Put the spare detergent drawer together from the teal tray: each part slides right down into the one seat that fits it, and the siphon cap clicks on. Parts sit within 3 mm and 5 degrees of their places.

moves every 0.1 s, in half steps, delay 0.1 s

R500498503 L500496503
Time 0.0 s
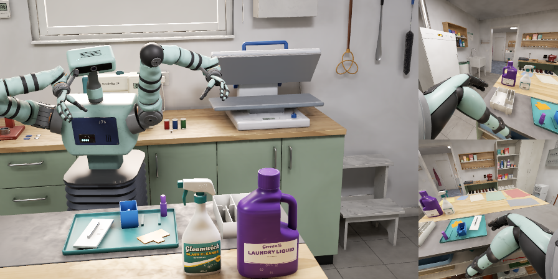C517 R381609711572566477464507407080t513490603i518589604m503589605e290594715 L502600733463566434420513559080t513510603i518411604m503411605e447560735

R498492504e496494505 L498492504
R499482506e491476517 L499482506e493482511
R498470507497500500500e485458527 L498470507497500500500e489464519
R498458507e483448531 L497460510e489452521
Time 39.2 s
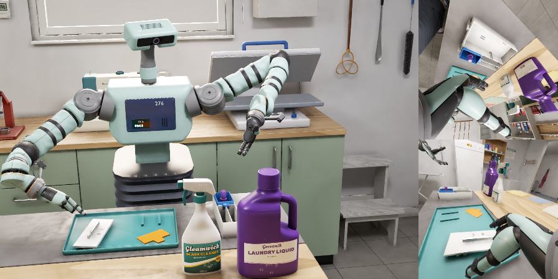C517 R396662615540579547578497438061t512489603i513589604m505537563e340636675 L537620651497491400557418505080t513510603i518411604m503410605e569571757

L527530441541418640500
L515538435538418640500
L499544437540420639500e530578431
L481550444543424634500
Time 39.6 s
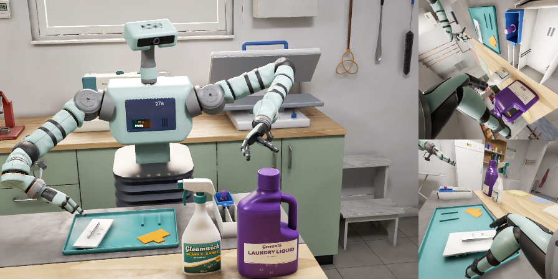C517 R396662614540579547578497438061t512489603i513589604m505537563e340636674 L543630641537547420591500542080t513510603i518411604m503410605e574580747

L466554450546428627500
L452558458549430622500
L442554464553434616500
L434550470558438610500
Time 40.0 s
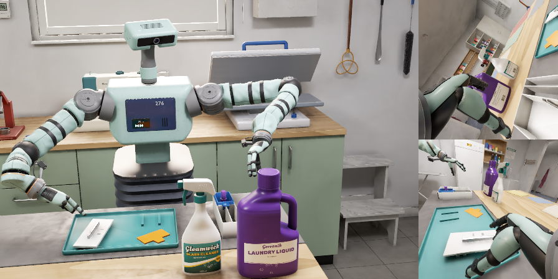C517 R396662615540579547578497438061t512489603i513589604m505537563e340636675 L535643631499591460526539588080t513510603i518411604m503410605e577596731

L427544478559442601500e484566437
L423538486560448593500e480566445
L421532493561452584500e475558446
L419524497562456576500e473552450
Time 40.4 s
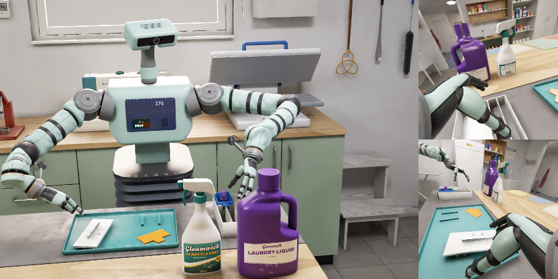C517 R396662615540579547578497438061t512489603i513589604m505537563e340636675 L518653625439578486467491594080t513510603i518411604m503410605e574610718

L419518500563462568500e472550454
L424512503560468560500e470544458
L429508507557474554500e470540465
L433502509555478548500e471536467
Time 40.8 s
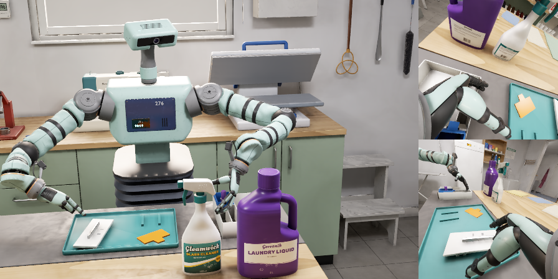C517 R396662615540579547578497438061t512489603i513589604m505537563e340636675 L501657624409542492463432564080t513510603i518411604m503410605e568620709

L441498508551482539500e472532471
L446496509547486534500e473528475
L453494511541488529500e476524478
L460494511534492524500e479522483
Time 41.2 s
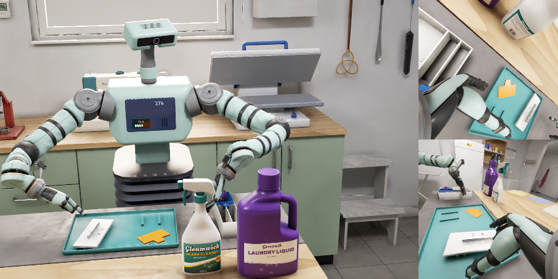C517 R396662615540579547578497438061t512489603i513589604m505537563e340636675 L487656625402514489484405527080t513510603i518411604m503410605e562627703

L467494510529494521500e482518484
L475494507522496516500e486512488
L482494506516498511500e488510491
L491494505509498505500
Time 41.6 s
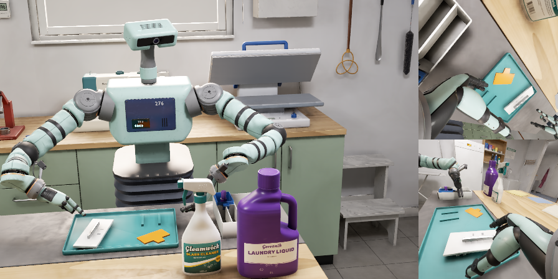C517 R396662615540579547578497438061t512489603i513589604m505537563e340636675 L480656626401501485499400503080t513510603i518411604m503410605e559631700

hold
hold
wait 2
L500496503
L501494504
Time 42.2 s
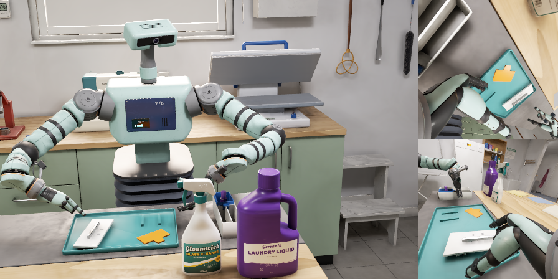C517 R396662615540579547578497438061t512489603i513589604m505537563e340636675 L479656626401499485501400499080t513510603i518411604m503410605e558631699

hold
L500496503
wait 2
R521502504495502504500t500508501i499496501 L502512480t500497501i500503501m500504500
R545506506490504510500t500512498i499491501 L507528457t500491501i500509501m500510500
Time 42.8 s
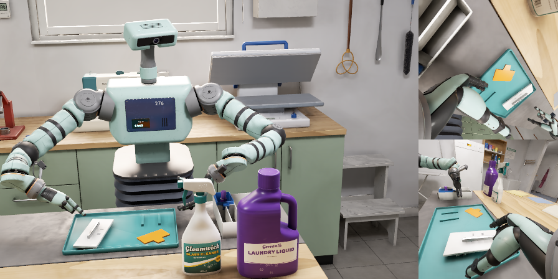C517 R396662615540579547578497438061t512489603i513589604m505537563e340636675 L479655626401499485501400499080t513510603i518411604m503410605e558631699

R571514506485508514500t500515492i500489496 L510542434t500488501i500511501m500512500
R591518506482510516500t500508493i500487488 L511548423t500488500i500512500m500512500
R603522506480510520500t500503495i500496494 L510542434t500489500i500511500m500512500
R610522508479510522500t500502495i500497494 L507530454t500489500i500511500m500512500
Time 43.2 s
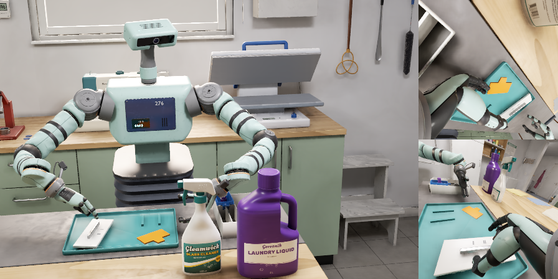C517 R411666615534586537575499434038t513504598i513574600m505537563e343639674 L481664613401499485501400499063t513499605i518423606m504423605e548635691

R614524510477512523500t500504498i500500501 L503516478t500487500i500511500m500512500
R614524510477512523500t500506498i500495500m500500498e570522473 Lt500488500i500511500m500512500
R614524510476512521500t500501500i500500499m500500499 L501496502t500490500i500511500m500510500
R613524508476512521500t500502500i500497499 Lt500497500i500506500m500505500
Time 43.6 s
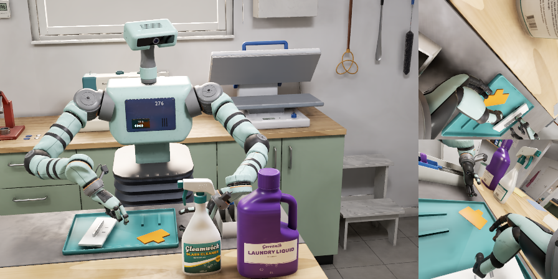C517 R431672616522595523571501429034t513507594i513572597m505537562e354643669 L481669606401499485501400499038t513486605i518435606m504436605e542636687

R605522507479510522500t501504500i501495499m500500497 Lt500497500i500504500m500503500
R592520507480510520500t501505500i501494499 Lt500498499i500503499
R571516506484508515500t500497500i500503499m500500502 Lt501487497i500509498m500505499
R546510504487504510500t500499500i500502500m500500502 Lt500498500i500501500m500501500
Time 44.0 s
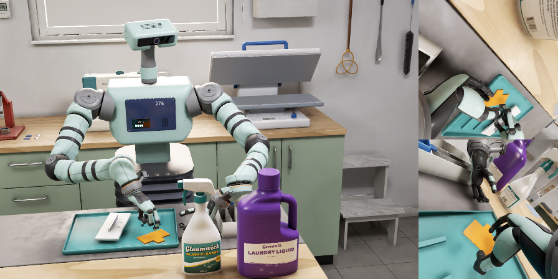C517 R457679617506600505564500423027t513512594i513566595m505537559e373645664 L482669606401499485501400499023t513479605i518444605m504444605e542636687

R521502504t500502499i500499499m500500499 Lt500492498i500505499m500503499
R504498502i500495499 Lt499504501i500496501m500498500
Rm500500497
Rt499494499i499505499m500500503
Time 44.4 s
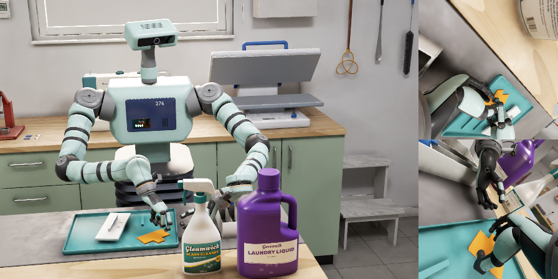C517 R463681617502600499563498422026t513513594i513566594m505537559e380646663 L482669606401499485501400499012t513473603i518449605m504446605e543636687

hold
Ri500506500
R497498502500502500500t500498500 L498496504
hold
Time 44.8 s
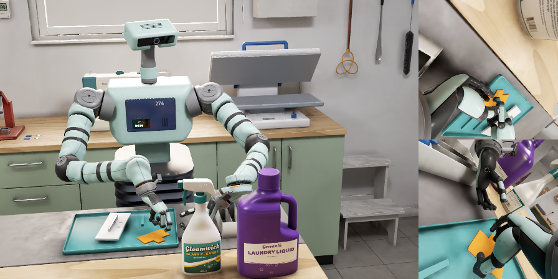C517 R463681617502600499563498422033t512507593i512571594m505537562e380646663 L482669606401499485501400499020t512477604i518445605m504444605e543636687

hold
hold
R497498502
R494502502
R493504501
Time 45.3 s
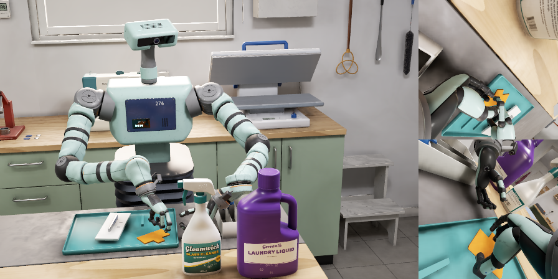C517 R463681617502600499562498422034t513507593i513572594m505537562e380646664 L482669606401499485501400499020t512477604i518445605m504444605e543636687

R496506501
R498508504
R500508503
R500508503
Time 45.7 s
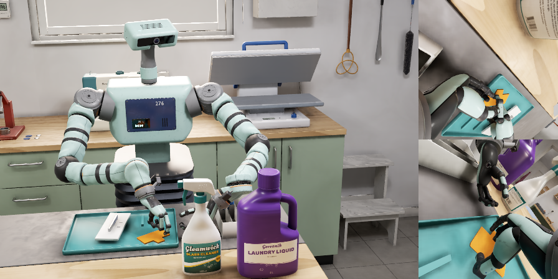C517 R462683617502600499562498422034t513507593i513572594m505537562e379647664 L481669606401499485501400499020t512477604i518445605m504444605e543636687

R498504501
R498502501
R498500501
R498500501
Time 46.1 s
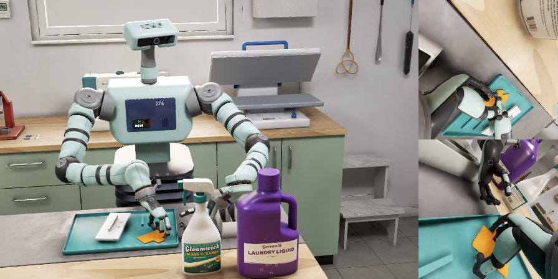C517 R462685617502600499562499422034t513507593i513572594m505537562e380647665 L481669606401499485501400499020t512477604i518445605m504444605e543636687

R498500501
R500502503
R500502503
R498496501t501500500
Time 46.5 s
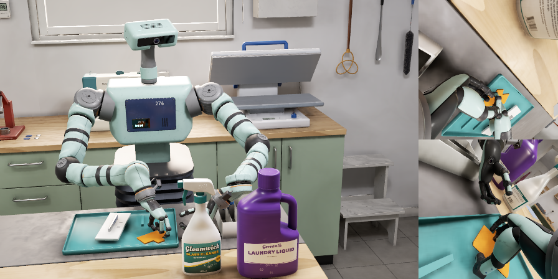C517 R462685616502600499562498422034t512507593i513572594m505537562e380648665 L481669607401499485501400499020t512477604i518445605m504444605e543636687

hold
hold
Rt499500500
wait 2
R498500504t500503498i500497497
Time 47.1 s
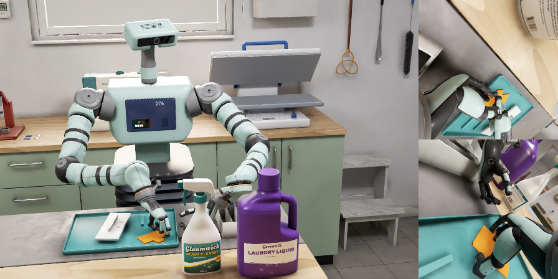C517 R462685616502600499562498422034t513507593i513572594m505537562e380648665 L481669606401499485501400499020t512477604i518445605m504444605e543636687

Rt501506498i500495498
Ri500495498
R498498501i500496500
Rt500503499i500498499
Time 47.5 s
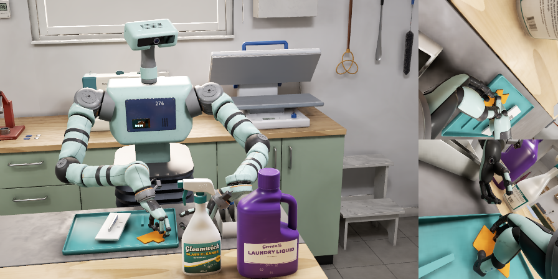C517 R462686617502600499562498422028t513511591i513568592m505537562e379648665 L481669606401499485501400499020t512477604i518445605m504444605e543636687

Rt500505499i501496499m500500499
Rm500500498
Rt500505499i501495499m500500497
Rt500506499i501494499
Ri501493499m500500497
hold
Rt500508498i501492498m500500498
hold
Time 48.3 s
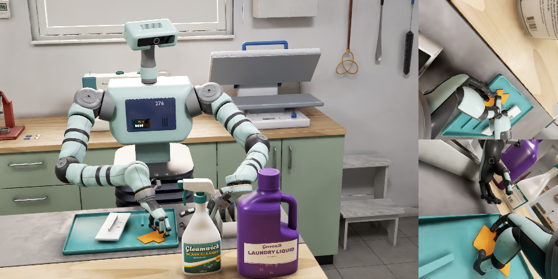C517 R462686616502600499562498422028t513512591i513568591m505537557e380648665 L481669606401499485501400499020t512477604i518445605m504444605e543636687

R500494503t500509498i501490498m500500498
R500488503
R498482501
R498476501t500510498i501488497m500501498
R498470501t500511497
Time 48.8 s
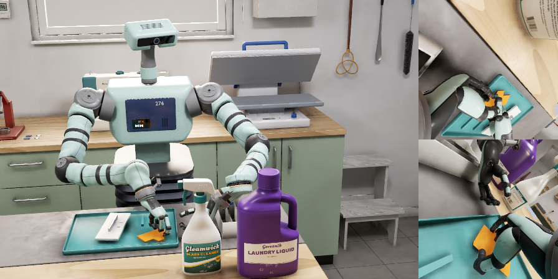C517 R462684616502600499562498422027t514512591i513568592m505537556e379647665 L481669606401499485501400499020t512477604i518445605m504444605e543636687

R498466501
R497464502500492500500
R494464502500484500500i502487496m500500499
R488464501500476500500
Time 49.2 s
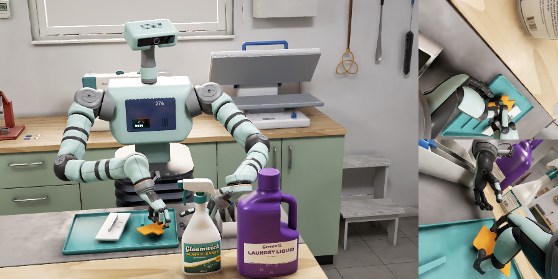C517 R462678616502600499564498423028t514513591i513569592m505538554e379644663 L482669606401499485501400499020t512477604i518445605m504444605e543636687

R487466500500470500500
R486474498500462500500
R484484499500458500500
R483492498500458500500
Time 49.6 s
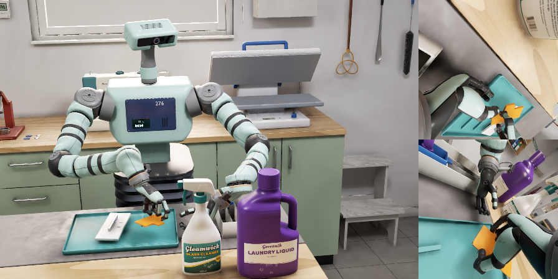C517 R459671616501600499580498440027t514513591i513569592m505538553e375640661 L481669606401499485501400499020t512477604i518445605m504444605e543636687

R485496497500458500500
R485498494502458499500
R487498493500458500500
R487496493500458500500
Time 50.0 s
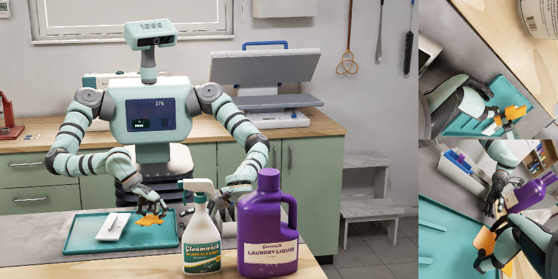C517 R456671615502600500595498468027t514513591i513568592m505538553e374638660 L481669606401499485501400499020t512477604i518445605m504444605e543636687

R488496491500458500500 L497496502
R491496492500460500500 L487496500
R492496493500466500500 L478496497
R492498496500474500500 L475496497
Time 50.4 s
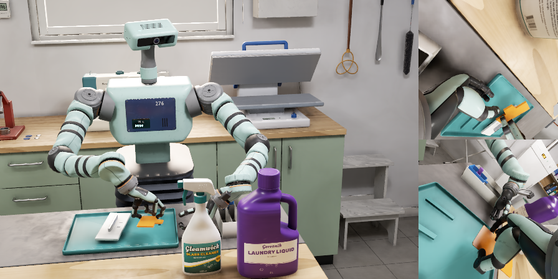C517 R453671613502600501600498500027t514513591i513568592m505538553e377635658 L480669606401499485501400499020t512477604i518445605m504444605e542636687

R495496496498482501500 L476496498
R497496500498490501500 L484496502
hold
L500496503
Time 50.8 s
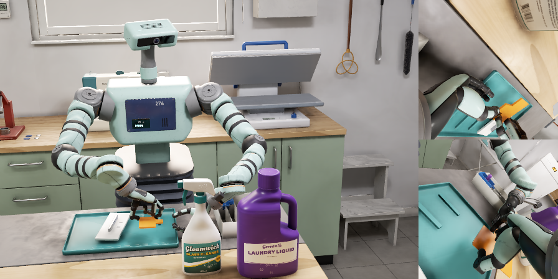C517 R451671611502600501599498515027t514513591i513569592m505538553e380633657 L476669605401499485501400499020t512477604i518445605m504444605e540636685

hold
L497496502497502500500
L486498501492502499500
L473498498486502501500
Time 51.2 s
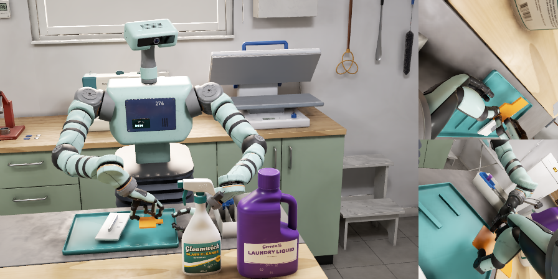C517 R451671611501600501599499515027t514513591i513569592m505538553e381633657 L475668605401499485501400501020t512477604i518445605m504444605e540636685

L465496497486502501500
L463498498490502500500
L466498499494500499500
Rt498511497 L472496499
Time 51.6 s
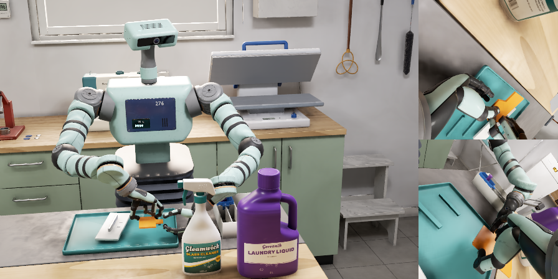C517 R451671612501600501599499515028t514513591i513569592m505538553e381633657 L468669604401498487501400510020t512477604i518445605m504444605e537638684

L484494499
hold
hold
Lt500497500i500503500m500502500
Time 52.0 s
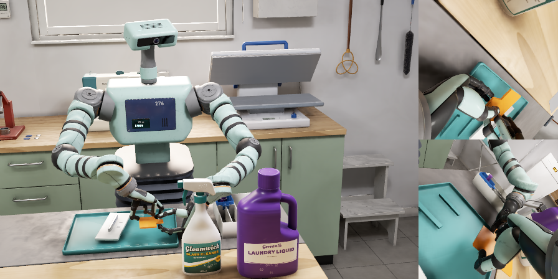C517 R451671611501600501599499515028t512513591i513569592m505538553e381633657 L465668604401498487501401510020t512477604i518445605m504444605e535638683

Lt500495500i500506500m500504500
L498498504m500504500
Lt500496500i500506500m500505500
Lt500496500i500506500m500505500
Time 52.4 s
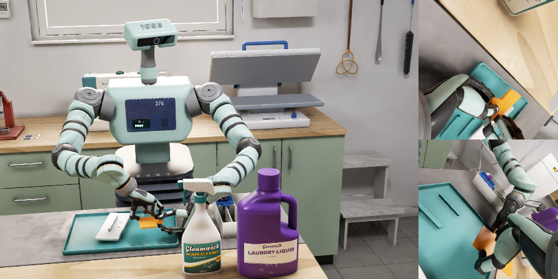C517 R451671611501600501599499515028t512513591i513569592m505538553e381633657 L465669604401498487501400510011t512473604i518450606m504448605e535638683

Lt500496500i500506500m500505500
Lt500496500i500506499m500505500
Lt500496500m500505500
Lt500501500i500502499m500505500
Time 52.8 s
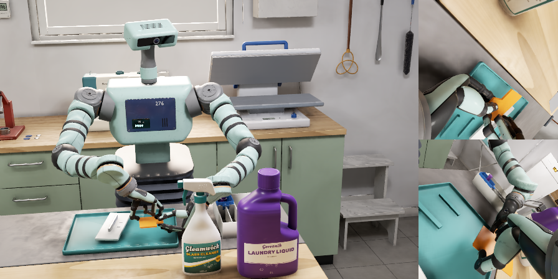C517 R451671611501600501599499515028t512513591i513569592m505538553e381633657 L465669604401498487501400510003t513470605i518455606m504453605e535638684

Lt501496499i500504499m500500499
Lt501492497i499506498m500500499
Rt501512497 Lt501487495i499508497m500501498
Lt501488496
Li499508497m500503499
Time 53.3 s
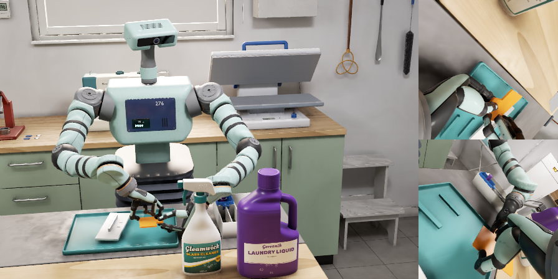C517 R451671611501600501599499515028t512513591i513569592m505538553e381633657 L465668604401498487501400510000t513469604i518457606m503455605e535638683

hold
hold
Rt501506499i501493499 L500496503
Rt499500500i500499500
